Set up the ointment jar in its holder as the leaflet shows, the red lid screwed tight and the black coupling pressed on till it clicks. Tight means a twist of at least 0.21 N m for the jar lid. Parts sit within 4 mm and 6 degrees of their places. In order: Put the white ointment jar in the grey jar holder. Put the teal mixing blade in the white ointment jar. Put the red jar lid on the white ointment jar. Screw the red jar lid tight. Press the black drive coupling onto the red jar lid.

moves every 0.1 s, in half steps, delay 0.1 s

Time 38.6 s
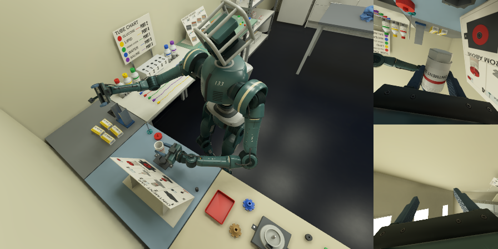C552 R378642407529452417522588457086e424690489 L436722382411503546454500411051e560720356

R595576460574478525500
R595582468575482529500
R589586478576486533500
R587592487575490537500
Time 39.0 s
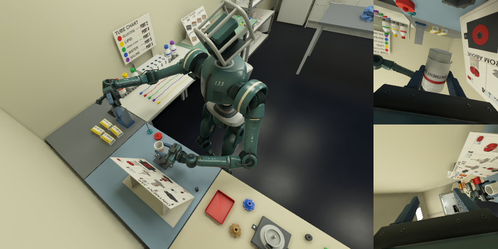C552 R398659399546507412506599510086e421684498 L436722382411503546454500411051e560720356

R581594496575496543500
R575594504570500549500
R570592509566502558500
R567590512558502566500
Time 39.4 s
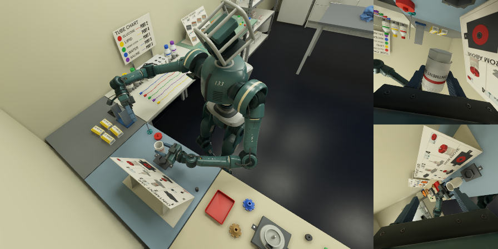C552 R415679398536564432475577559086e419674502 L436722382411503546454500411051e560720356

R567586512545496575500
R566578508533488576500
R570574501520478571500
R573570496510468566500
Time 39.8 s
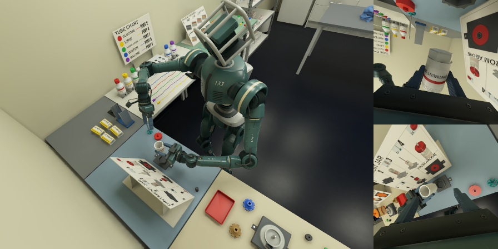C552 R429698400495590456441533574086e418667498 L436722382411503546454500411051e560720356

R577568495505458554500
R575562494502454543500
R559550496501462529500
R539534499500474516500
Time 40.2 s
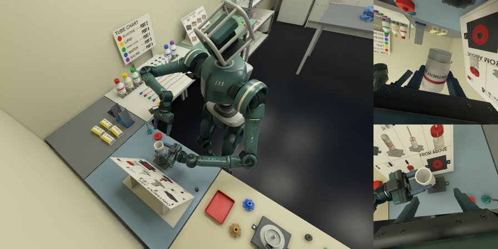C552 R445711400476585454415505553086e419671490 L436722382411503546454500411051e560720356

R518516500500488508500
R506506500500496502500
hold
hold
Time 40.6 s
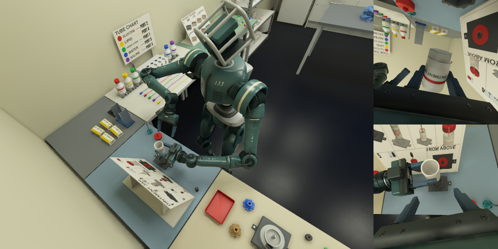C552 R448715400475584451411500546086e419673488 L436722382411503546454500411051e560720356

hold
R492500485502500500486
R486500470505500497500
R478500454509500494500
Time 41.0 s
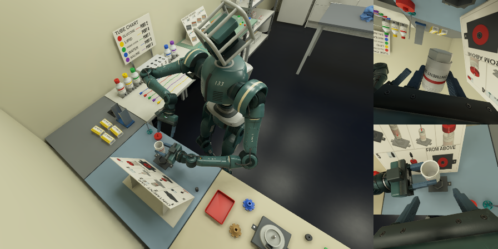C552 R447715398475584452411500546078e419673488 L436722382411503546454500411051e560720356

R475502449511500493500
R475506449509500494500
R478510454507500496500
R483516465
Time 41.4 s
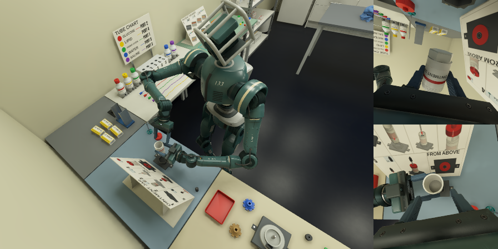C552 R442716387480589458411501546072e420672479 L436722382411503546454500411051e560720356

R487524474
R489528480500500500500
R489530482
R492528485
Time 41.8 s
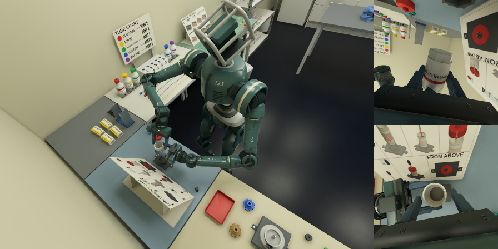C552 R440720382480589460411501546072e422674474 L436722382411503546454500411051e560720356

R495524487
R496512493
R498504499
hold
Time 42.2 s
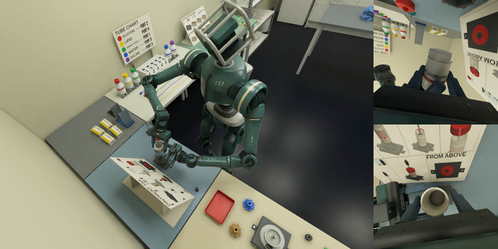C552 R439725380480589460411501546072e423676472 L436722382411503546454500411051e560720356

R500500500500500500460
R500500500500500500460e498492500
R500500500500500500460
R500500500500500500460
R500500500500500500460
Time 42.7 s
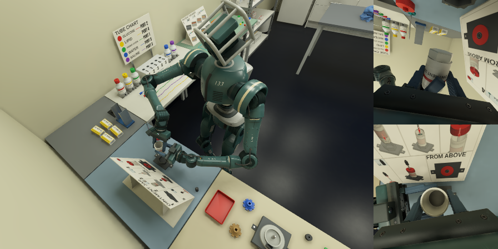C552 R439725379480589459411501546052e423675472 L436722382411503546454500411051e560720356

R500500500500500500490
R500500500500500500490
R500500500500500500490
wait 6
L500500500500500500529
hold
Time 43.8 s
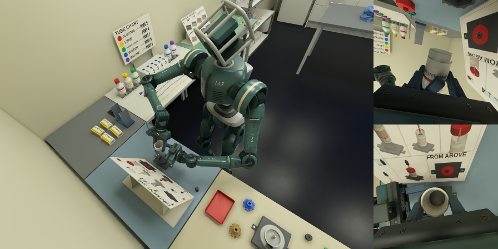C552 R439725379480589459411501546051e423675472 L436722382411503546454500411052e560720356

hold
hold
hold
hold
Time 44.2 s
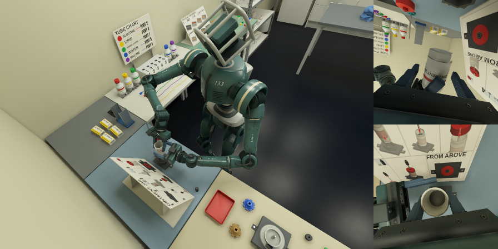C552 R439725379480589459411501546051e423675472 L436722382411503546454500411080e560720356

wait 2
L509500496
L526500487
L547498474
L567496465
L576498458496510493500
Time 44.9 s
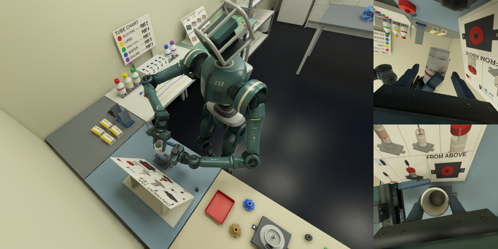C552 R439725379480589459411501546051e423675472 L441721379411503546454500411080e565719354

L574498459487524483500
L565498461479538472500
L555498466473546466500
R502508508 L548498468469550465500
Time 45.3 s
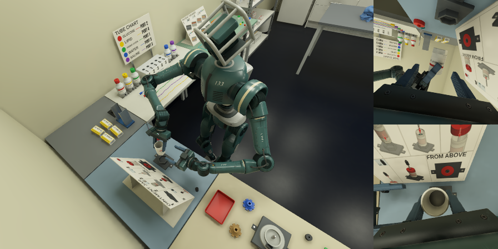C552 R439725379480589459411501546051e423675472 L456721371420517558441499419080e575709345

R507522519500502500500 L545498466465550466500
R512542530500506500500 L543498465459550469500
R518558541502506501500 L541496465456552474500
R518560541502506501500 L538496464455552476500
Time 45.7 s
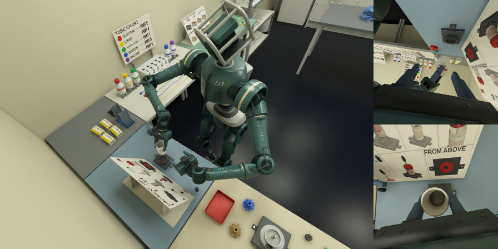C552 R440729383479589460412501547051e422678475 L466720364451549572417499445080e567695336

R512552532 L536496462454552481500
R507532519500502500500 L532494463453552485500
R504514507500502500500 L528494462450550490500
L525492461449550494500
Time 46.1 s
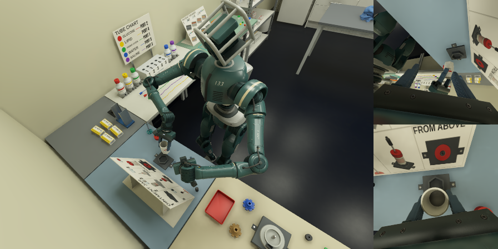C552 R442739389477589461413500550051e423683479 L473720358482573565403499474080e556685333

L523492461451550500500
L521490460451552504500
L519490460452550508500
L515488459454550514500
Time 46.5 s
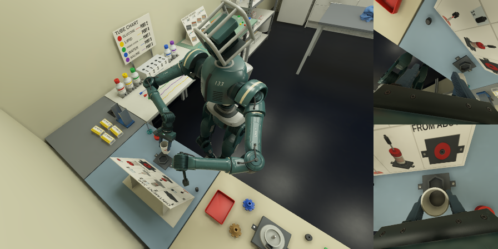C552 R443740390477589462414500551051e423683479 L479718349504594533401499516080e551677331

L515488459455550517500
L513488462458550521500
L511486462459550525500
L509484463462550530500
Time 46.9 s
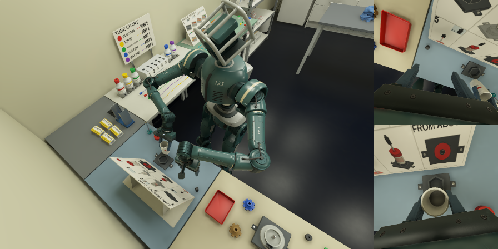C552 R443740390477589462414500550051e423683479 L482716340498600499414499551080e556673330

L509484463465550533500
L509486469470544530500
L507488478479532524500
L503492487487520516500
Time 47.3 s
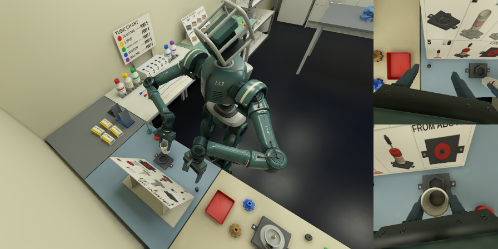C552 R443740390477589462414500550051e423683479 L484712333472594478437500578080e572671329

hold
hold
hold
R491506488
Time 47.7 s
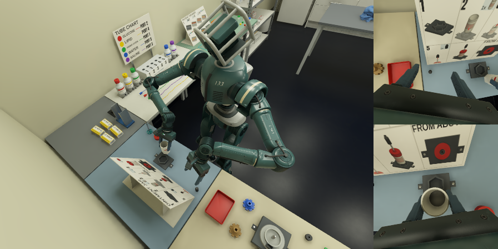C552 R443740390477589462414500551051e423683479 L485711331464590476445500583080e577671329

R481512472
R475518459
R475520457
R480522468
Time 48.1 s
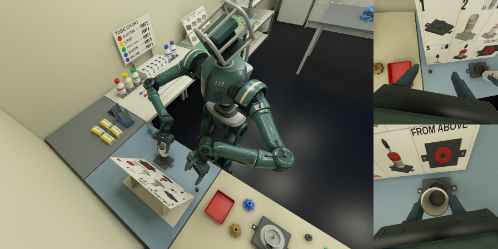C552 R440742386477590462414500551051e424684475 L485711331464590476445500583080e577671329

R488522484500500502500 L500500500500502500500
R497524495
R500524498
R500524500
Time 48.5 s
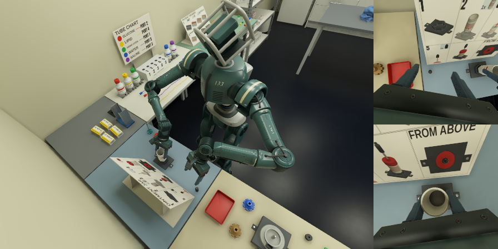C552 R437747380477589462414499551051e426686472 L485711331464590476445500584080e577671329

R500524500
R500516502
hold
hold
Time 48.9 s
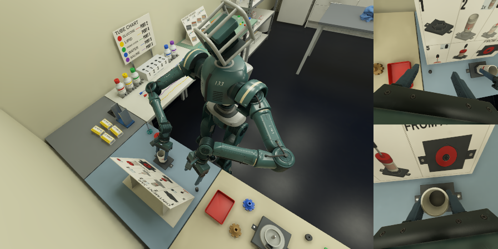C552 R437751380477589461414499550051e427688472 L485711331464590476445500584080e577671329

R500504502502500500514
hold
hold
hold
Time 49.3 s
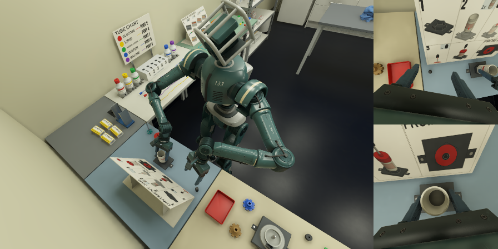C552 R437752380477590462414499550065e427688472 L485711331464590476445500584080e577671329

hold
hold
R504484507500500500513
R510464514e487478514
R515440525e482466519
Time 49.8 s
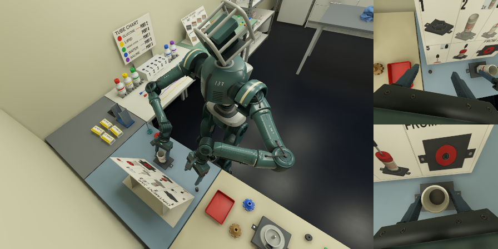C552 R437749381477590462414499550071e427688472 L485711331464590476445500584080e577671329

R517426535
R508422549500504498500
R494428565501510498468
R479442581503516497500
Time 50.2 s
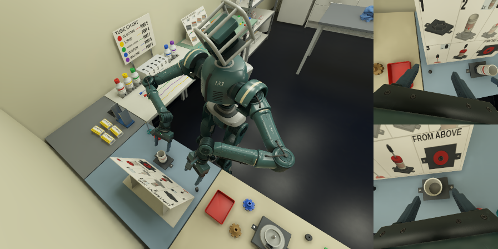C552 R440734390476590462415499552077e423681478 L485711331464590476445500584080e577671329

R469454590503520497500
R460460595503524497500
R454466596505524497500e493468588
R450476597505524495500
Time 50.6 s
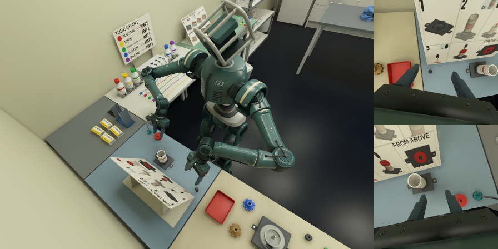C552 R433725408473591468423500564046e419675494 L485711331464590476445500584080e577671329

R446482598505526495500
R446492596503526495500
R446498596503526497500
R446506590503524497500
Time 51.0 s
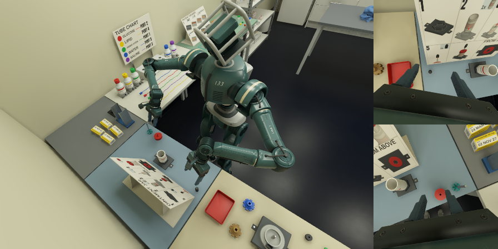C552 R421721428471592475436500577046e421671513 L485711331464590476445500584080e577671329

R448510583503522495500
R461510565503518495500
R474508544503512497500
R486504520502506500500
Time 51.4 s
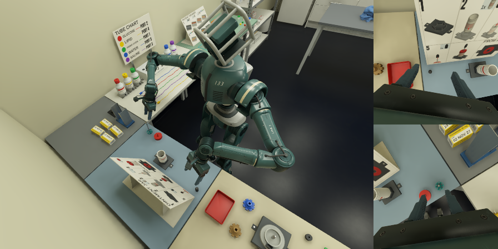C552 R412723444471594481448501585046e426669529 L485711331464590476445500584080e577671329

L500500500
hold
hold
hold
R495516497
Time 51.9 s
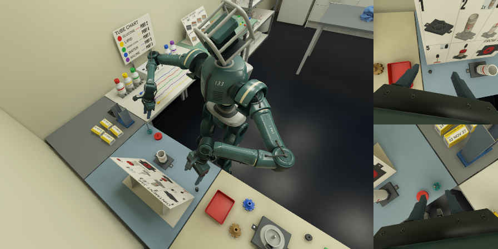C552 R411723445470594482449500586046e427668531 L485711331464590476445500584080e577671329

R490534492
R487548489
R484552487e493512481
R485552489
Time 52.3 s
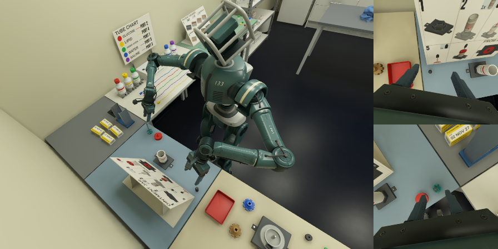C552 R409731444470594482449500586046e426671529 L485711331464590476445500584080e577671329

R485546489500500502460
R488540495500500500460
R490532494500500500460
R493518498500500500466
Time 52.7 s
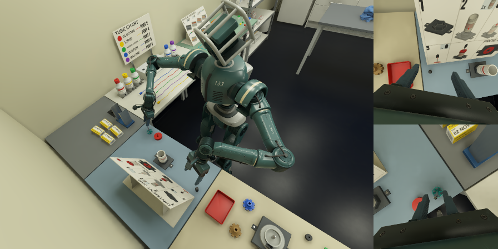C552 R406740442470594483449500586029e425674526 L485711331464590476445500584080e577671329

hold
hold
hold
hold
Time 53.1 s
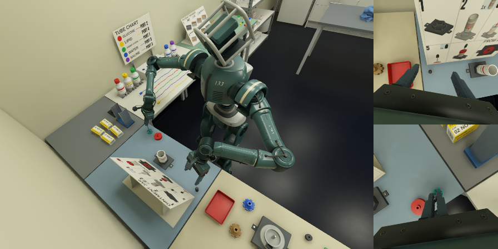C552 R405742441470594483449500586007e425674525 L485711331464590476445500584080e577671329

R502480500
R503460495
R514442480500494500500
R528434464500490500500
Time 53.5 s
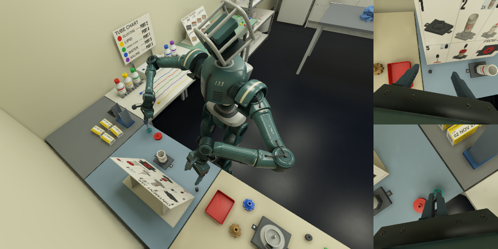C552 R406736441470594482449500586007e425673525 L485711331464590476445500584080e577671329

R540432445500484500500
R549436432500480500500e478482446
R553442425500478500500
R559448422500478500500
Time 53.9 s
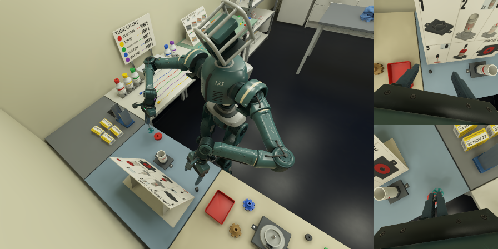C552 R415723429472594479438500579007e422670518 L485711331464590476445500584080e577671329

R560456419500476500500
R562464417500474498500
R563470414500474498500
R563478414500476500500
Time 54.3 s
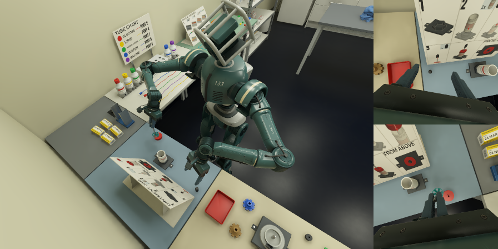C552 R428714412477594474425500566007e418668500 L485711331464590476445500584080e577671329

R562486417500476500500e506490408
R559494422500476500500
R547496439498480500500
R531498459498488500500
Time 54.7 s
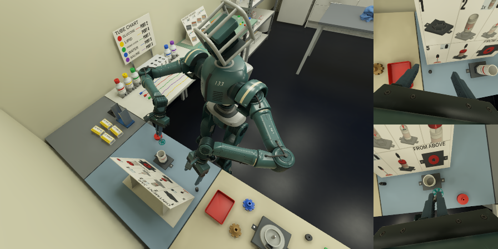C552 R441711395482594471415499552007e419667481 L485711331464590476445500584080e577671329

R514500480
R505500495500498500500
hold
hold
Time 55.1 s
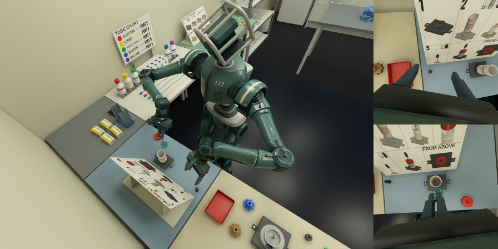C552 R443711391483594470413500549007e420667476 L485711331464590476445500584080e577671329

hold
R490506486
R482512469500500498500
R475518457
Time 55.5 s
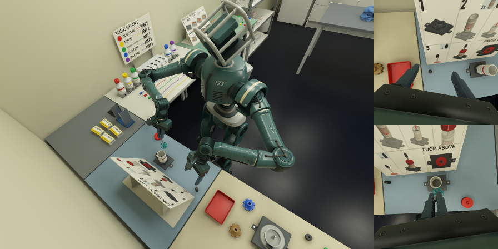C552 R442712390483594470413500549007e421667475 L485711331464590476445500584080e577671329

R472520453498500500500
R479522464498500500500
R489522480
R497522495
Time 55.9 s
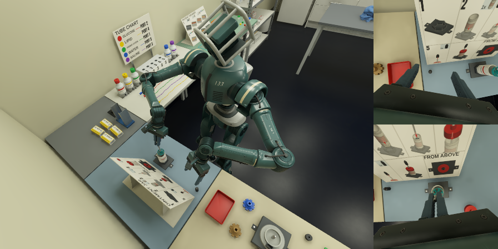C552 R438716381484594470413501549007e422669470 L485711331464590476445500584080e577671329

R498524499
R500528500
R500534500
R500544500
